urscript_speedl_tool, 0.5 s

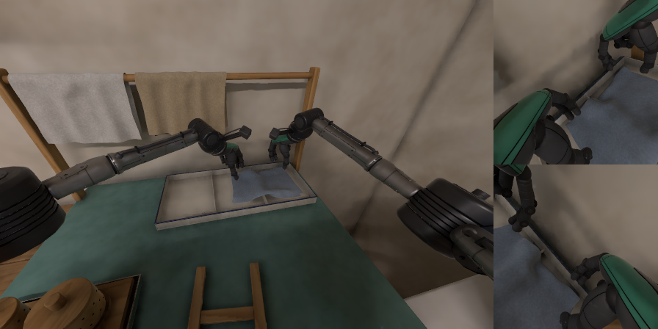R 128 356 569, 7 100 2, -45 1 89, 52, tips 15 13 124, 23 81 126, 6 80 126, -10 40 66, -21 39 60. L -27 357 510, 26 97 -2, -14 2 -99, 52, tips 15 -13 124, 24 -80 125, 7 -80 126, -10 -40 66, -21 -39 59. Base. Head -6 26. Camera 423, 1 55 84, 100 -1 0

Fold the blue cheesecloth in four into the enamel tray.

speedl(in_tool([0.052, 0.019, -0.003, -0.12, -0.12, -0.61]), a=5) # right
rq_move(116) # right
set_thumb([0.000, 0.000, 0.000]) # right
set_index([0.000, 0.000, 0.000]) # right
set_middle([0.000, 0.000, 0.000]) # right
set_ring([0.000, 0.000, 0.000]) # right
set_little([0.000, 0.000, 0.000]) # right
speedl(in_tool([-0.010, 0.054, -0.006, -0.06, -0.14, 0.48]), a=5) # left
rq_move(115) # left
set_thumb([0.000, 0.000, 0.000]) # left
set_index([0.000, 0.000, 0.000]) # left
set_middle([0.000, 0.000, 0.000]) # left
set_ring([0.000, 0.000, 0.000]) # left
set_little([0.000, 0.000, 0.000]) # left
set_base([0.000, 0.000, 0.000])
set_head([0.00, 0.00])
